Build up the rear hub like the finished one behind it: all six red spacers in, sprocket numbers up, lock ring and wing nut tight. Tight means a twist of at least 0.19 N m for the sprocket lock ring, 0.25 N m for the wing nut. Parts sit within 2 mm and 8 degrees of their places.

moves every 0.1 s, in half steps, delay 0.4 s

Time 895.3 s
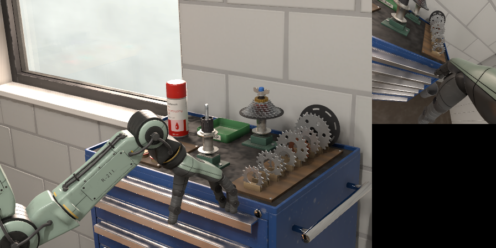C520 R505664563500600501587500548115t519487648i527625649m505626650r484626645e412648512

hold
R500494500
R500482500e500482500
R500468500e498464500
R500456500e500456500
R500448500e504456502
R500450500e504458502
R500458500e502460500
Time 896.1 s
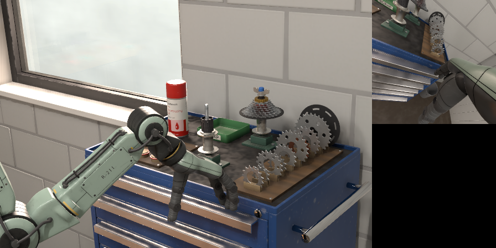C520 R505660563500600501587500548115t519487648i527625649m505626650r484626645e412644512

R500462500e500460500
R500460500e500460500
R500464500e498460500
R500476500e494464497
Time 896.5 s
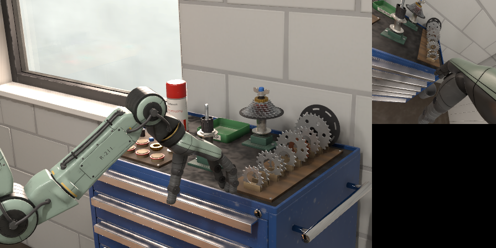C520 R505649563500600501587500548115t519487648i527625649m505626650r484626645e413634512

hold
hold
hold
hold
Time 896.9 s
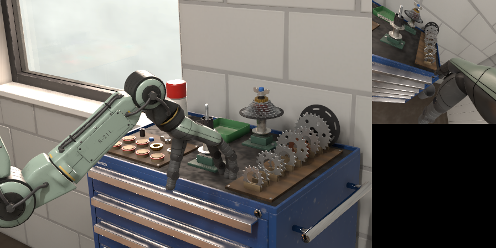C520 R505642563500600501587500548115t519487648i527625649m505626650r484626645e412625512

R489492505504496496500
R475486511507494493500
R460480519509490489500
R451474526512486484500
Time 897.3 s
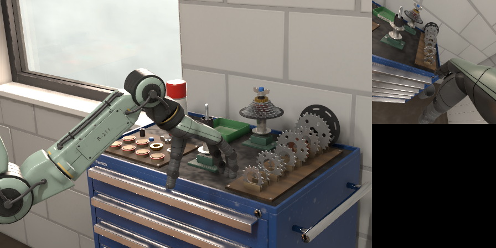C520 R505642563500600501587500548115t519487648i527625649m505626650r484626645e412625512

R443470527514484484500
R439466527516482482500
R437466532518482482500
R439466533518482482500
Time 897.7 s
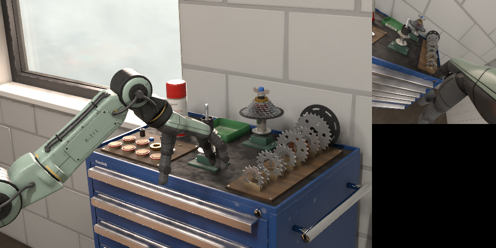C520 R499638566507600507584491554115t519487648i527625649m505626650r484626645e407626510

R437466534518480482500
R437466532518482482500
R443470527516484484500
R452476524513486486500
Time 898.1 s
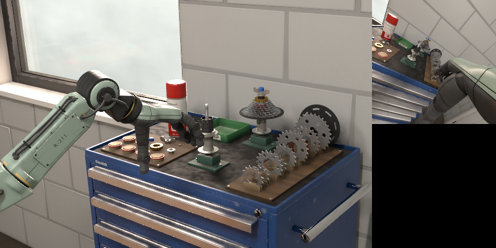C520 R486631574520596520573472562115t519487648i527625649m505626650r484626645e394628503

R468484518511490491500
R479492512507492493500
R489496507
hold
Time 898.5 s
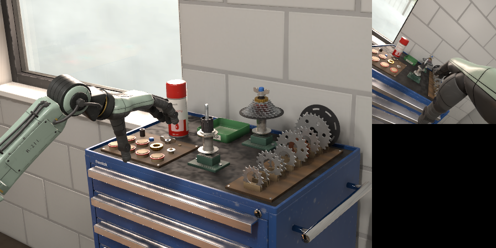C520 R473623581529589534560455566115t519487648i527625649m505626650r484626645e382627495

hold
hold
B503500500
B511500500
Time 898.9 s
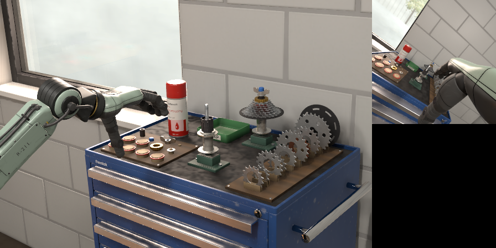C520 R469621584532586539554450567115t519487648i527625649m505626650r484626645e378626492

B522500500
R506502503 B533500500
B543500500
B550500500
B553500500
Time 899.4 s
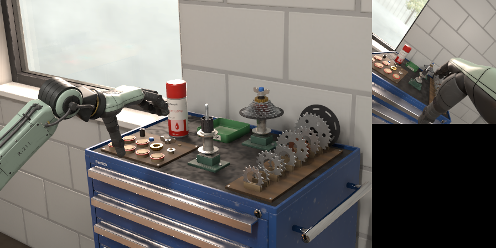C520 R470621584532586539554449567115t519487648i527625649m505626650r484626645e380626493

B554500499
B553500499
B550500500
B543500500
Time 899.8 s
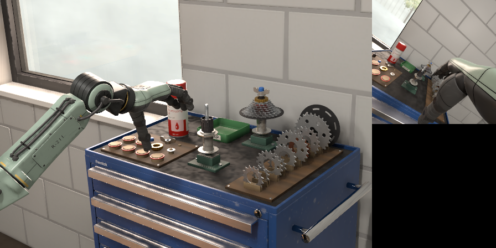C520 R487621594532586539554450567115t519487648i527625649m505626650r484626645e396626501

B534500500
B524500500
B512500500
hold
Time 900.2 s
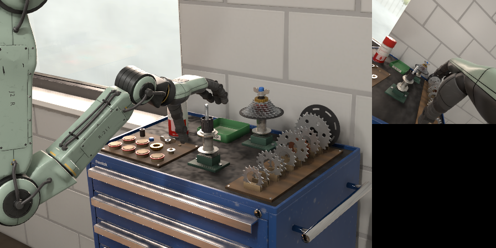C520 R510621606532586539555450567115t519487648i527625649m505626650r484626645e420626515

hold
hold
hold
hold
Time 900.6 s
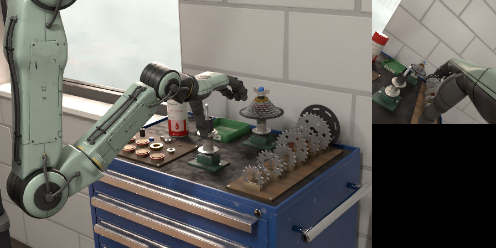C520 R518621610531587539555450567115t519487648i527625649m505626650r484626645e426626518

hold
hold
hold
R504498502502504502500
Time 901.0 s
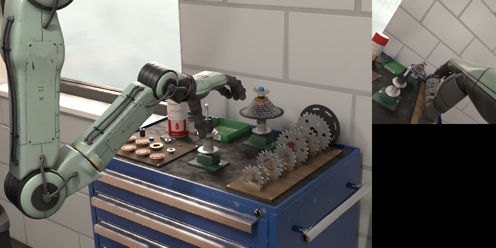C520 R517621610532586539555450567115t519487648i527625649m505626650r484626645e426626518

R512498503507510505500
R519498506509514507500
R521496508511518509500
R525494507513522511500
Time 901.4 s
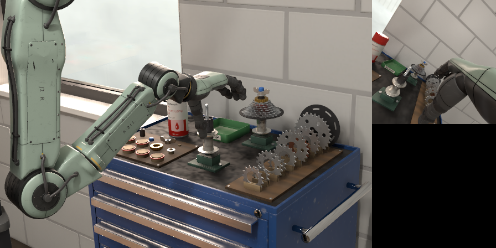C520 R517621610532586539555450567115t519487648i527625649m505626650r484626645e426626518

R527494507513524511500
R529492509515524510500
R531492508516524512500
R529494511514524513500
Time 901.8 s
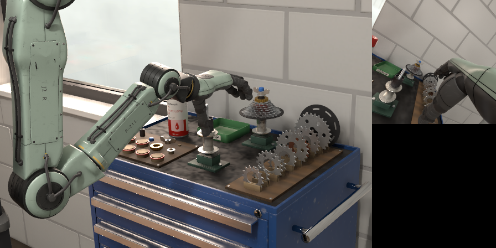C520 R521620611531585542564449557115t519487648i527625649m505626650r484626645e428627519

R527494511513524511500
R523494507513522509500
R519496506511518507500
R515496504507514505500
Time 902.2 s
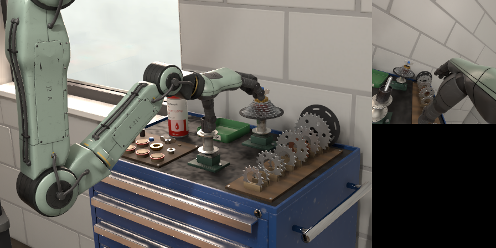C520 R529618613532583546579450536115t519487648i527625649m505626650r484626645e433627522

R510496503504508504500
R506498501502504504500
hold
hold
